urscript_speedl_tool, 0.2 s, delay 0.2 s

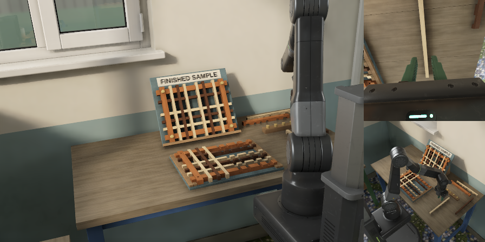R 463 562 1400, 0 100 0, 96 0 30, 28. Base. Camera 1481, -2 36 93, 100 6 0

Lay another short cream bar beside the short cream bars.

speedl(in_tool([-0.049, 0.007, 0.121, 0.00, 0.00, 0.00]), a=5)
rq_move(189)
set_base([0.000, 0.000, 0.00])
